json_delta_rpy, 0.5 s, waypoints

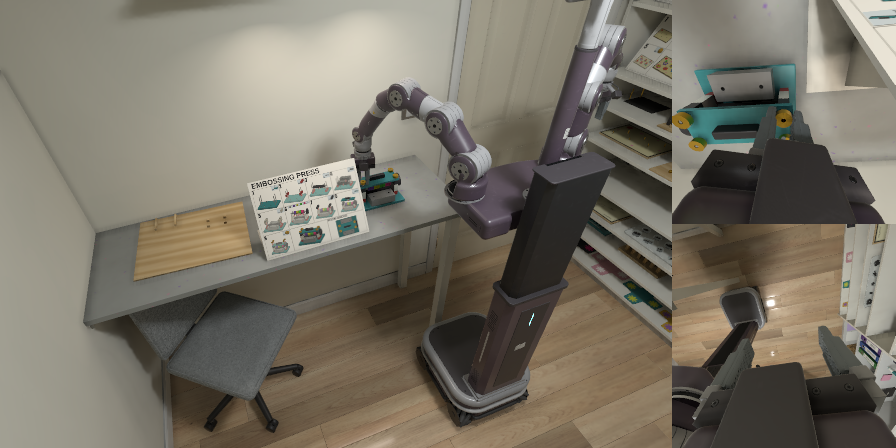R 229 -469 329, 0 -1 -100, 0 -100 1, 94. L 470 383 123, 0 0 -100, 26 97 0, 24. Base. Camera -842 918 1094, 73 -22 -65, -34 -94 -5

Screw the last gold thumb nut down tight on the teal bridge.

{"right": {"position": {"x": 0.1, "y": 0.4, "z": 0.1}, "rotation": {"roll": 0.3, "pitch": 0.0, "yaw": 0.0}}, "left": {"position": {"x": -0.2, "y": 0.4, "z": -2.2}, "grip": 0.15}, "base": {"forward": -0.1, "left": -0.4, "turn_left": 0.0}}
